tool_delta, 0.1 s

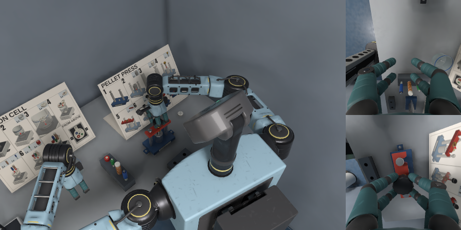R -71 1010 824, 0 100 0, -57 0 82, 19, tips 20 -17 129, 19 17 130, -19 19 130, -19 -19 130. L -340 963 480, 0 100 0, -69 0 72, 30, tips 19 23 131, 19 -23 131, -19 -23 131, -19 23 131. Base. Camera 1165, 0 76 65, 100 0 0

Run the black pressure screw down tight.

R500501499500501550485t498525487i500460473m500459472r500543471 L500500500500500500501t500501500i500500500r500500500 B500500500
